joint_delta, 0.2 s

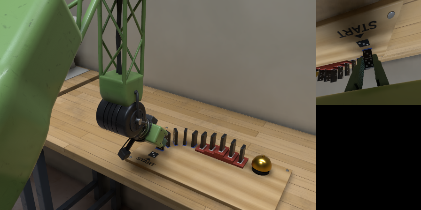R joints 16 50 135 17 -51 2, 744 -253 39, 59 -40 -70, 56 83 -1, 23. Torso joints 687. Base. Camera -56 -223 579, 89 -2 -46, -1 -100 2

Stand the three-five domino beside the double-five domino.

R500500500500500500519 B500500500
